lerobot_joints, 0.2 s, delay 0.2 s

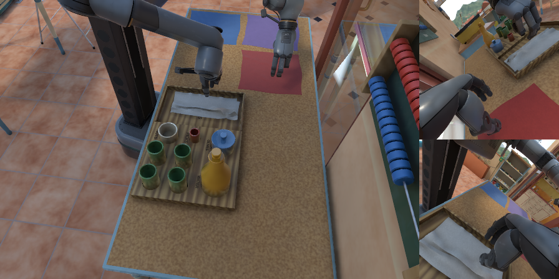R joints -61 135 49 106 155 -58 -94, 440 -257 99, 0 -2 -100, -24 97 -2, 31, tips 16 23 124, 26 71 124, 6 70 125, -13 40 67. L joints 86 38 -84 81 108 -44 -23, 631 -53 98, 1 0 -100, -26 97 -1, 52, tips 17 -12 123, 27 -81 125, 6 -81 125, -13 -40 67. Torso joints 598. Base. Camera 736 -952 836, -22 54 -81, 92 39 0
{"right_j1.pos": -61.4, "right_j2.pos": 135.0, "right_j3.pos": 49.1, "right_j4.pos": 105.6, "right_j5.pos": 155.5, "right_j6.pos": -58.4, "right_j7.pos": -93.8, "right_grip.pos": 32, "right_thumb_x.pos": 16.3, "right_thumb_y.pos": 22.9, "right_thumb_z.pos": 123.7, "right_index_x.pos": 25.7, "right_index_y.pos": 70.5, "right_index_z.pos": 124.4, "right_middle_x.pos": 5.6, "right_middle_y.pos": 69.9, "right_middle_z.pos": 124.6, "right_ring_x.pos": -13.1, "right_ring_y.pos": 40.4, "right_ring_z.pos": 67.1, "left_j1.pos": 86.1, "left_j2.pos": 37.9, "left_j3.pos": -83.8, "left_j4.pos": 80.6, "left_j5.pos": 107.8, "left_j6.pos": -43.9, "left_j7.pos": -22.7, "left_grip.pos": 54, "left_thumb_x.pos": 17.1, "left_thumb_y.pos": -12.4, "left_thumb_z.pos": 123.5, "left_index_x.pos": 26.7, "left_index_y.pos": -81.1, "left_index_z.pos": 124.6, "left_middle_x.pos": 5.6, "left_middle_y.pos": -80.9, "left_middle_z.pos": 124.7, "left_ring_x.pos": -13.1, "left_ring_y.pos": -40.4, "left_ring_z.pos": 67.1, "t1.pos": 597.8, "forward.pos": 0.0, "left.pos": 0.0, "turn_left.pos": 0.0}

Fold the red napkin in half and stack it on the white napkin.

{"right_j1.pos": -61.5, "right_j2.pos": 135.0, "right_j3.pos": 49.1, "right_j4.pos": 105.6, "right_j5.pos": 155.5, "right_j6.pos": -58.3, "right_j7.pos": -93.8, "right_grip.pos": 33, "right_thumb_x.pos": 16.4, "right_thumb_y.pos": 22.9, "right_thumb_z.pos": 123.7, "right_index_x.pos": 25.7, "right_index_y.pos": 70.6, "right_index_z.pos": 124.4, "right_middle_x.pos": 5.6, "right_middle_y.pos": 70.4, "right_middle_z.pos": 124.7, "right_ring_x.pos": -13.1, "right_ring_y.pos": 40.3, "right_ring_z.pos": 67.4, "left_j1.pos": 82.5, "left_j2.pos": 41.2, "left_j3.pos": -79.5, "left_j4.pos": 73.6, "left_j5.pos": 113.2, "left_j6.pos": -49.7, "left_j7.pos": -35.5, "left_grip.pos": 54, "left_thumb_x.pos": 17.2, "left_thumb_y.pos": -12.3, "left_thumb_z.pos": 123.5, "left_index_x.pos": 26.5, "left_index_y.pos": -81.3, "left_index_z.pos": 124.6, "left_middle_x.pos": 5.6, "left_middle_y.pos": -80.3, "left_middle_z.pos": 124.6, "left_ring_x.pos": -13.2, "left_ring_y.pos": -40.4, "left_ring_z.pos": 67.2, "t1.pos": 598.2, "forward.pos": 0.0, "left.pos": 0.0, "turn_left.pos": 0.0}
